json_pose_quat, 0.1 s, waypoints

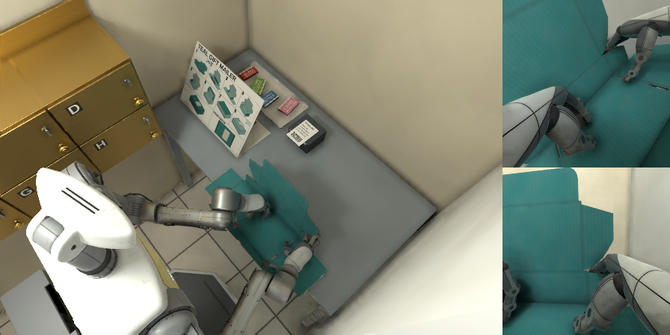R 542 -121 836, 42 60 -68, 90 -22 37, 93, tips 12 10 134, 22 113 134, 6 124 134, -13 131 125. L 494 37 820, -1 -7 -100, -95 32 -1, 26, tips 15 -30 135, 24 -72 136, 7 -71 135, -11 -72 131. Base. Camera 184 -332 2146, 29 37 -89, 76 -64 -2
{"right": {"position": [0.542, -0.121, 0.836], "rotation": [0.086, -0.677, -0.619, -0.389], "gripper": 0.093, "thumb": [0.012, 0.010, 0.134], "index": [0.022, 0.113, 0.134], "middle": [0.006, 0.124, 0.134], "ring": [-0.013, 0.131, 0.125]}, "left": {"position": [0.494, 0.037, 0.820], "rotation": [0.026, 0.581, -0.813, 0.027], "gripper": 0.026, "thumb": [0.015, -0.030, 0.135], "index": [0.024, -0.072, 0.136], "middle": [0.007, -0.071, 0.135], "ring": [-0.011, -0.072, 0.131]}, "base": [0.000, 0.000, 0.000]}

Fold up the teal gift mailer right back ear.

{"right": {"position": [0.539, -0.121, 0.823], "rotation": [0.079, -0.674, -0.624, -0.387], "gripper": 0.103, "thumb": [0.008, -0.014, 0.131], "index": [0.024, 0.115, 0.133], "ring": [-0.013, 0.132, 0.125]}, "left": {"position": [0.494, 0.037, 0.819], "rotation": [0.026, 0.581, -0.813, 0.031], "middle": [0.007, -0.075, 0.137]}, "base": [0.001, 0.000, 0.000]}
